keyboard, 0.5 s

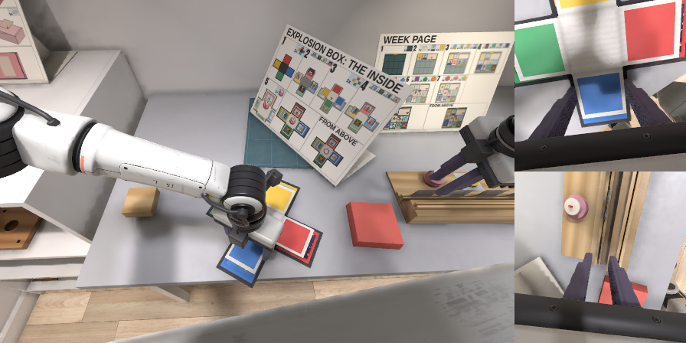R 437 451 293, 0 99 14, 0 14 -99, 28. L -18 544 175, 0 100 0, 88 0 -47, 79. Base. Head -10 54. Camera 564, 0 81 59, 100 0 0

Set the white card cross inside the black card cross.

L> f3 z25
